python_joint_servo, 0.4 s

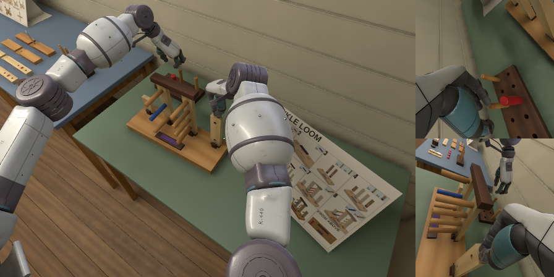R joints 137 3 -92 55 117 -62 -27, 859 249 1008, -1 0 -100, 22 98 0, 0, tips 20 51 153, 25 63 155, 9 56 78. L joints 133 51 -87 40 102 -72 -80, 934 663 964, 21 40 -89, -52 82 24, 30, tips 21 -33 153, 33 -83 155, 9 -83 155. Torso joints 282. Base. Camera 479 -179 1637, 36 46 -81, 77 -64 -3
right.servo_j([2.395, 0.045, -1.600, 0.968, 2.034, -1.088, -0.475])
right.gripper.move(0.000)
right.move_thumb(0.020, 0.051, 0.153)
right.move_index(0.025, 0.063, 0.155)
right.move_middle(0.009, 0.056, 0.078)
left.servo_j([2.323, 0.889, -1.525, 0.701, 1.788, -1.255, -1.396])
left.gripper.move(0.030)
left.move_thumb(0.021, -0.033, 0.153)
left.move_index(0.033, -0.083, 0.155)
left.move_middle(0.009, -0.083, 0.155)
torso.move(0.282)
base.move(0.000, 0.000, 0.000)

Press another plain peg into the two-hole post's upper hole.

right.servo_j([2.373, 0.041, -1.609, 0.961, 2.026, -1.073, -0.488])
right.move_thumb(0.024, 0.077, 0.141)
right.move_index(0.030, 0.036, 0.142)
left.servo_j([2.242, 0.843, -1.440, 0.570, 1.887, -1.170, -1.314])
left.move_thumb(0.021, -0.034, 0.153)
